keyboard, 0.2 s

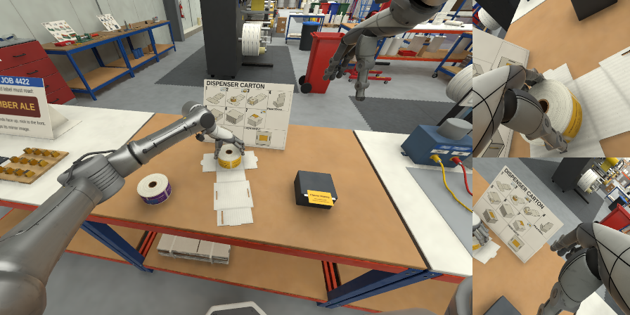R 250 159 416, 0 100 0, -9 0 100, 104, tips 9 -10 133, 25 112 135, 7 113 135, -11 113 131. L -51 521 554, -7 100 -1, -96 -7 -26, 102, tips 12 -13 138, 25 -131 124, 6 -132 125, -12 -128 124. Base. Camera 1430, 0 69 72, 100 0 0

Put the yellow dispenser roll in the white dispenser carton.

L> f2 x15
